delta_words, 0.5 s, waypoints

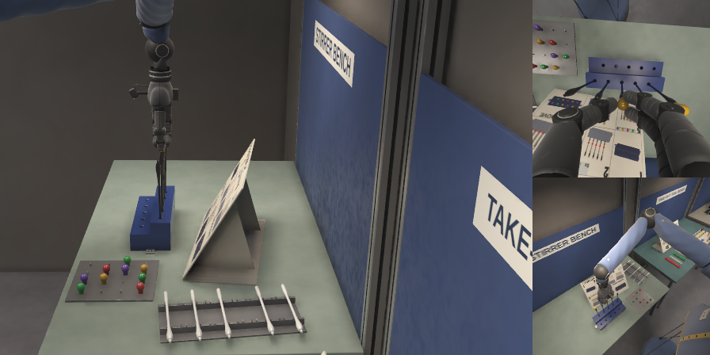R -279 585 1879, 0 100 0, -8 0 100, 9, tips 0 -17 176, 15 11 177, -15 17 177. Base. Camera 866, 1 34 94, 100 -3 0

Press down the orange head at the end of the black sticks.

R left 1 up 54 away 23 open 11t500495501i500509501m500504501 B500500500
